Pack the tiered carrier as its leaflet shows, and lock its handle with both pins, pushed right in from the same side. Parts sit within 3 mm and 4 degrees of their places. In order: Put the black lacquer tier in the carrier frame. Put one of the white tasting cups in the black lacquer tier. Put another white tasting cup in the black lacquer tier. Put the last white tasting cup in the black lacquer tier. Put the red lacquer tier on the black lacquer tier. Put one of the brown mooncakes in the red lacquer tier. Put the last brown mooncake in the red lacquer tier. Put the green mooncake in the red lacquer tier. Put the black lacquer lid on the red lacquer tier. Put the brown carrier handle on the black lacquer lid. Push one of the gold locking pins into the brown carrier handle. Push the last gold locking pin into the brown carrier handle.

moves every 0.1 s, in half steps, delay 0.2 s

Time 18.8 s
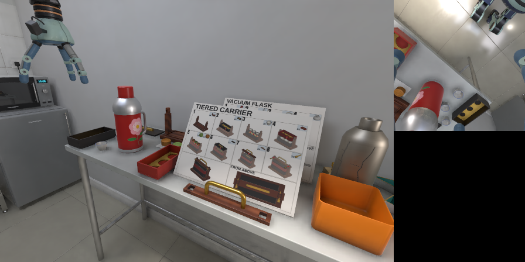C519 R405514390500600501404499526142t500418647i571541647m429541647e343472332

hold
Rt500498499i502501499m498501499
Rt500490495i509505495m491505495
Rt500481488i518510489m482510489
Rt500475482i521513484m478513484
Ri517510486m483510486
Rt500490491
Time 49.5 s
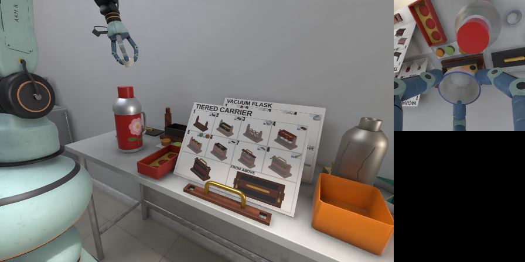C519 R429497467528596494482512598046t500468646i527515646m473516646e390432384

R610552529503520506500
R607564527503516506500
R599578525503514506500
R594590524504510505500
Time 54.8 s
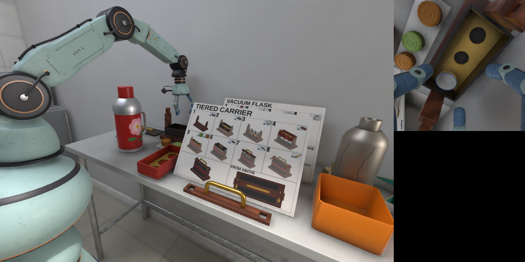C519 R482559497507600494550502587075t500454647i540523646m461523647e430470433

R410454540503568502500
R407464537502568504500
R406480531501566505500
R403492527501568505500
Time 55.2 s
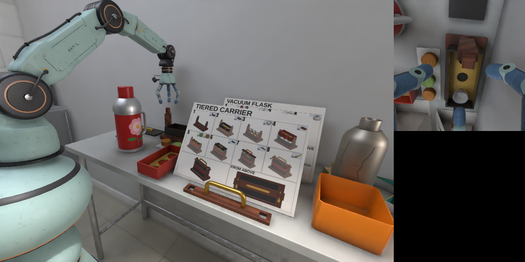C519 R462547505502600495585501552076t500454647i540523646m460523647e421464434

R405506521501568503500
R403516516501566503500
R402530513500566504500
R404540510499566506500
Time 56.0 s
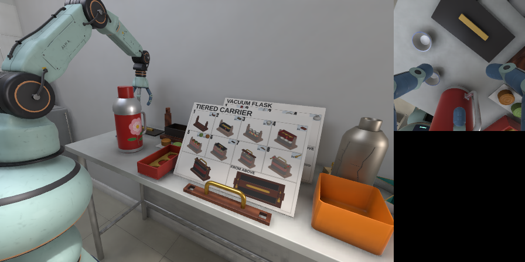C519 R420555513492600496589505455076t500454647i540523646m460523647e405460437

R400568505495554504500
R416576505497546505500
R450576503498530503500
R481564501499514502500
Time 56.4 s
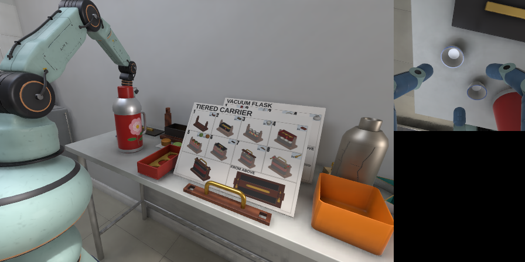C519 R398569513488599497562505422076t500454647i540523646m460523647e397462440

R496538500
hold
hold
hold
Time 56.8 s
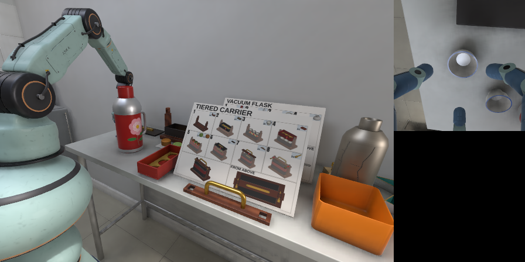C519 R393581514486599497554505416076t500454647i540523646m460523647e395467445

R503518499500502500500
R504538500t500505500i496498500m504497500
R503552499
R502556501t500505500i496498500m504497500
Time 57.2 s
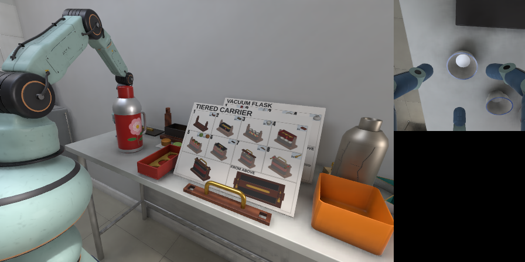C519 R393583513486599498553505415076t500454647i540523646m460523647e395468445

R500548500t500501500i499500500m501500500
R500534500503502499500t500505499i495497499m505497499
R500520500t500502500i497498500m502499500
Rt500504499i496497499m505497499
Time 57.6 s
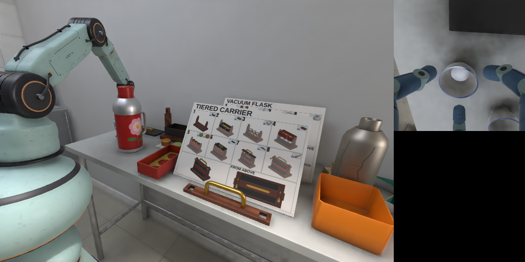C519 R394594514486599497553505415067t500459647i536521646m464521647e396473449

Rt500499500i500500501m500500501
Rt500505500i497498500m504498500
Rm504498500
Ri496498500
Rt500505500i496498500m504497500
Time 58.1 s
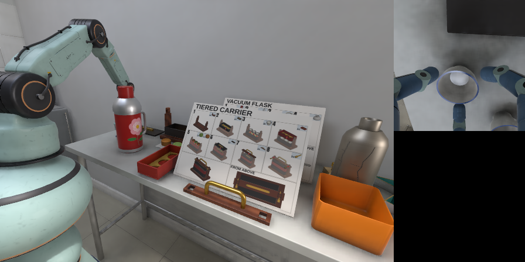C519 R394595514487599498552506415059t500462646i533519646m468519647e396474450

Rt500505500i496498500m504498500
Rt500501500i496498500m501499500
Rt500501500i499500500m501499500
Rt500504499i496497499m505496498
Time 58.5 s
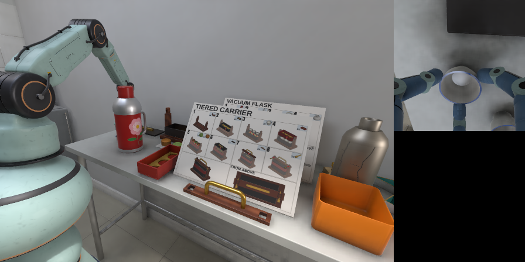C519 R394595514487599498552506415049t500468647i529517646m472516647e396474450

Rt500508497i492495497m510494496
Rt500510497i489493496m512493496
hold
hold
R500476500
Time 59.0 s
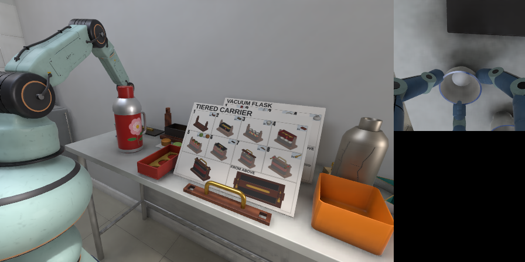C519 R394595514487599498552506415046t500470646i528516646m473516646e396474450

R500450500
R501420498500502500500
R506402497500508500500
R514386496500512500500
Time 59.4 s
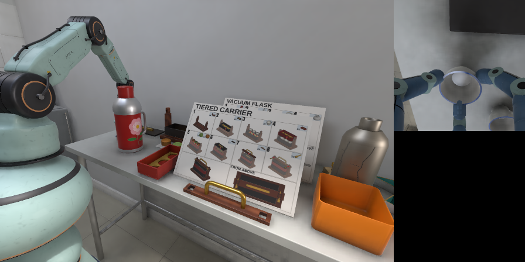C519 R394590514487599499552506415046t500470646i528516646m473516646e396471448

R521382496498514499500
R533382496498516499500
R548386493498518499500
R565394491498520499500
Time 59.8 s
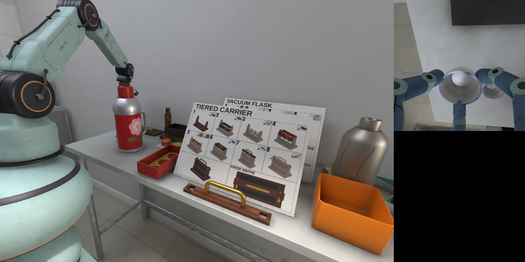C519 R396566513487599500545506411046t500470646i528516646m473516646e396460438

R579408488500520500500
R594426485500520500500
R607446483498522499500
R616468484498522499500
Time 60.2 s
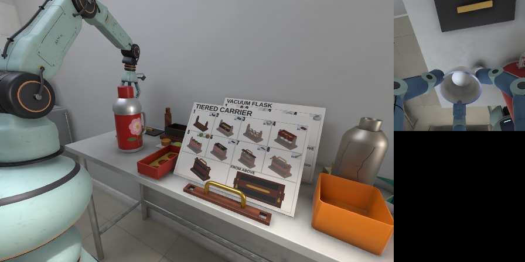C519 R410544511487599502532506406046t500470646i528516646m473516646e400452430

R620484484500522500500
R622496485500522500500
R623504483498522499500
R618518483499520497500
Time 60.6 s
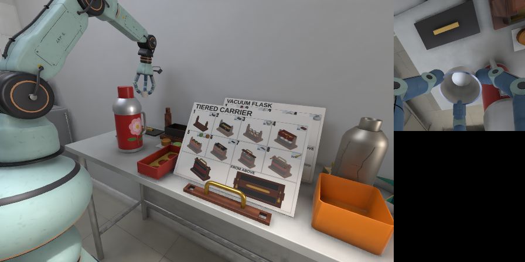C519 R434535508487599504516506402046t500470646i528516646m473516646e409453427

R614534483501520498500
R601560484501518498500
R583584488501516498500
R557604494500516500500
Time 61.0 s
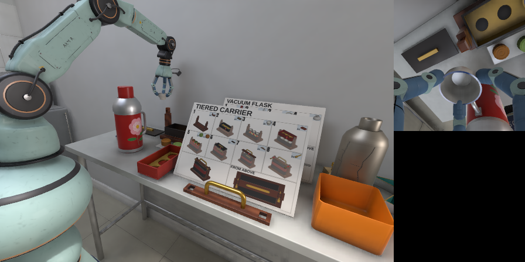C519 R460539504488599506501506400046t500470646i528516646m473516646e421459429

R533616496500514500500
R514620499501510498500
R504610500501506498500
R499590502
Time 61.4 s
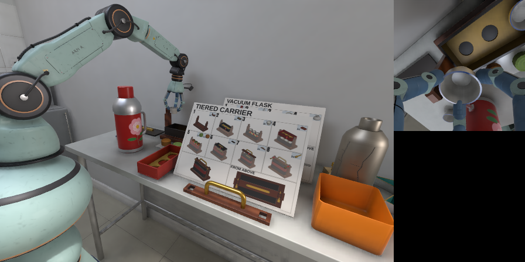C519 R474560502488599507489505401046t500470646i528516646m473516646e431470433

R497564501
R498536499
hold
hold
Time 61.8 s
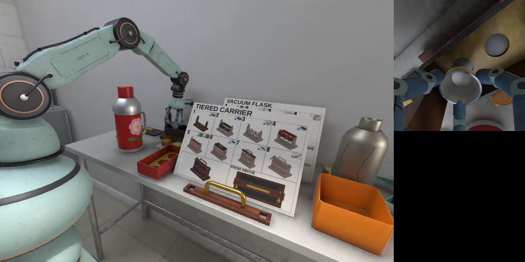C519 R474580502489599507486505401046t500470646i528516646m473516646e434477437

hold
R499506502501500498500
R499512502501502498500
R500516500
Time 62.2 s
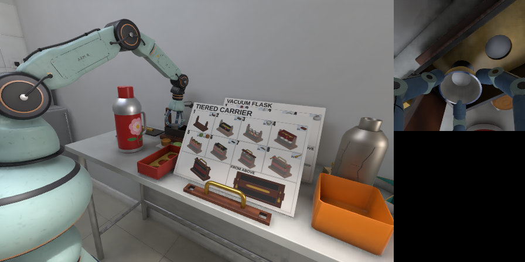C519 R474582502489599507486506401046t500470646i528516646m473516646e434478437

R500516500
R500514500
R500510500
R500506500
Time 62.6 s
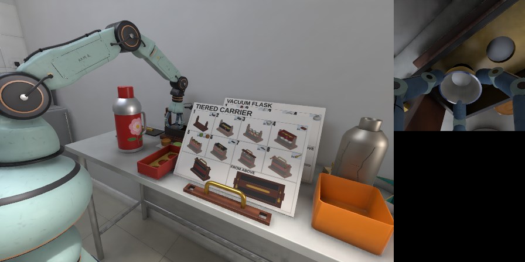C519 R474585502490599508485506401046t500470646i528516646m473516646e434479438

Rt500506498i492496498m507495498
R500502500t500502499i497499499m502498499
Rt500499500i501501500m499500500
R500500500t500497500i503501500m497502500
R500498500t500499500i501500500m499501500
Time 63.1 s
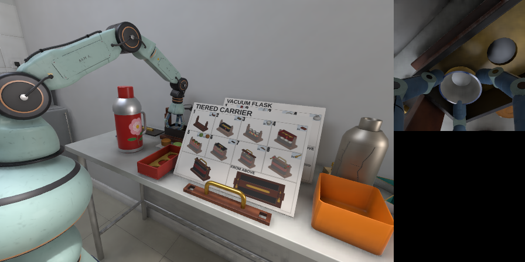C519 R474586502490599508485506401047t500469646i528516646m473516646e435480438

R499494502t500498500i502501500m498501500
R499490502t500497500i502501500m497502500
R500486500
R501480498t500497500i501501500m497501500
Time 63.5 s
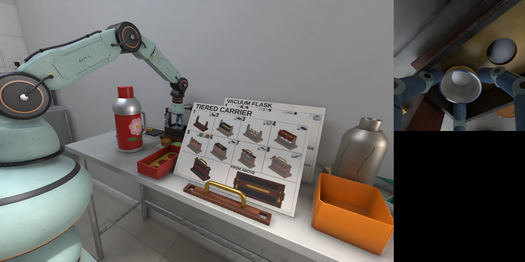C519 R474586503490599508485506401051t500467646i530517646m472517646e434479438

R500470500i501501500
R500462500
R498456499
R500456500
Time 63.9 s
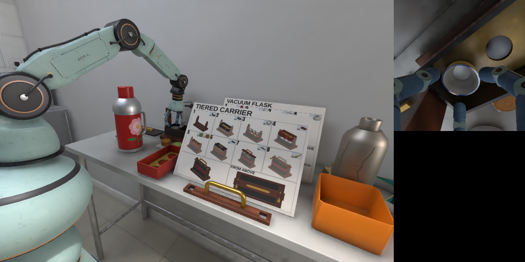C519 R474581503490599508485506401057t500463647i532518646m468518646e434477437

R500472500
hold
hold
hold
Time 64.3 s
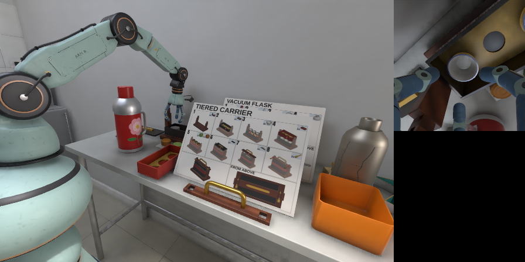C519 R474573503490599508485506401058t500463647i532519646m468518646e432473435

R490474501501492498500
R478446501501484498500
R467418502499476497500
R459398504499468497500
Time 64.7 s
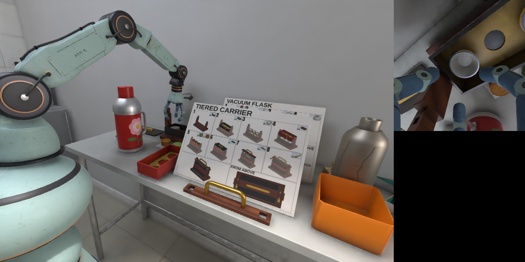C519 R473569503490599508489507401058t500463647i532519646m468518646e431472435

R455386506502458497500
R454380504502452497500t500494500i505503500m494503500
R452380503499448497500t500491500i508504500m492505500
R451380504499444497500i507504500m493504500
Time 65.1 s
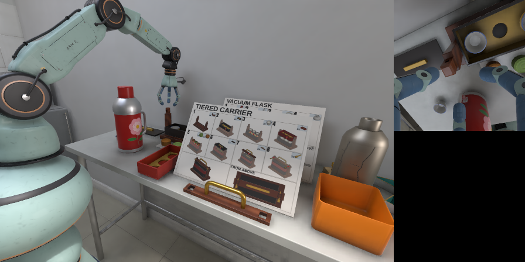C519 R464547504491599507516508402058t500463647i532519646m468518646e424462430

R452382507499440497500
R451382504499438497500
R444386500499434497500
R436392495498432499500
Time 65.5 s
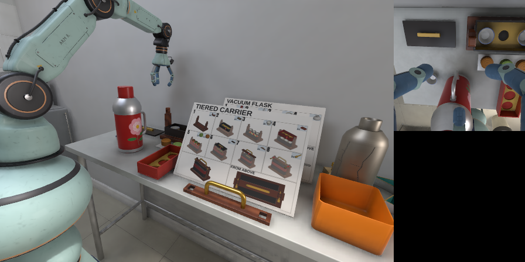C519 R453521504493600503556507418075t500454646i539522646m461523646e416455426

R423406486498434499500
R412422477500434500500
R404444466499432502500
R397466459497432501500
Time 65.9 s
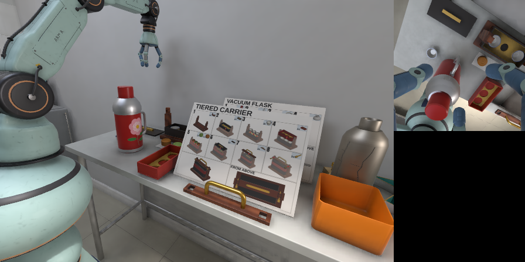C519 R438498502494600500589505456075t500454646i540523646m461523646e409450424

R394494455497432501500
R395518453498432503500
R408552456498432503500
R426580464498432503500
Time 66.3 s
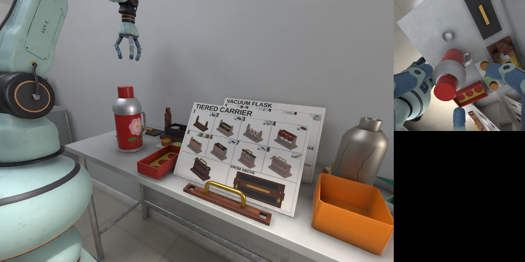C519 R416493493495600496600505506075t500454646i540523646m461523646e398441413

R448604477497432505500
R470618487497434505500
R486628496497436505500
R496628500497438505500
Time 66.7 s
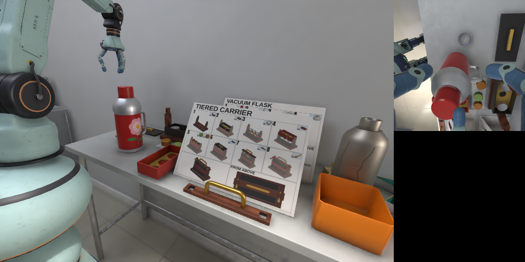C519 R401512486496600493584508554075t500454646i540523646m460523646e392437405

R500632500499438506500
R500630500500442504500
R500628500500448504500
R499628502499452506500
